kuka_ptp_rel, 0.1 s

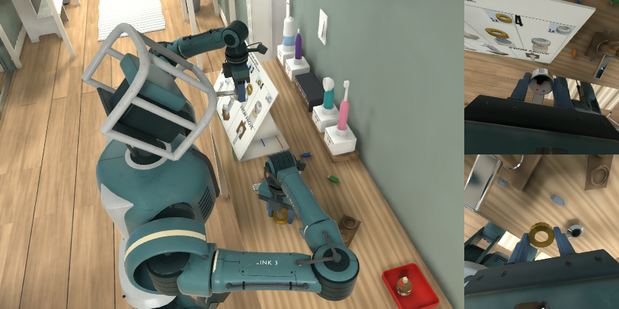R joints 88 17 -92 116 -93 88 -135, 325 0 118, 0 0 -100, 80 -59 0, 48. L joints -20 88 48 126 106 -115 41, 288 388 263, -1 0 -100, 6 -100 0, 44. Torso joints 432. Base. Camera 163 -657 1062, 5 70 -71, 98 -16 -9

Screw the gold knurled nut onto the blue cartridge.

R: PTP_REL {A1 0.89, A2 -1.60, A3 1.03, A4 -2.06, A5 1.28, A6 0.83, A7 -0.46}
R: GRIP(37.8)
L: GRIP(34.1)
